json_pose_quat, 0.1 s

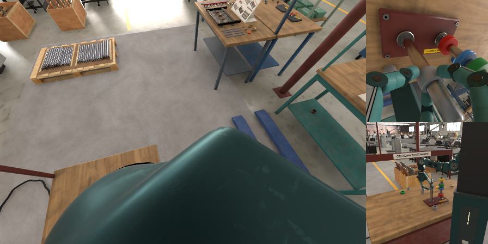R 36 375 162, 26 -47 -84, 48 -69 54, 35, tips 0 -22 153, 21 12 153, -27 16 155. Base. Camera 71 -51 919, 31 -38 -87, -78 -63 0
{"arm": {"position": [0.036, 0.375, 0.162], "rotation": [0.276, 0.917, 0.282, 0.057], "gripper": 0.035, "thumb": [0.000, -0.022, 0.153], "index": [0.021, 0.012, 0.153], "middle": [-0.027, 0.016, 0.155]}, "base": [0.000, 0.000, 0.000]}

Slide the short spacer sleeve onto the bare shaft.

{"arm": {"position": [0.036, 0.375, 0.126], "rotation": [0.274, 0.918, 0.282, 0.056], "gripper": 0.021, "thumb": [0.000, -0.021, 0.152], "index": [0.012, 0.007, 0.149], "middle": [-0.017, 0.010, 0.152]}}
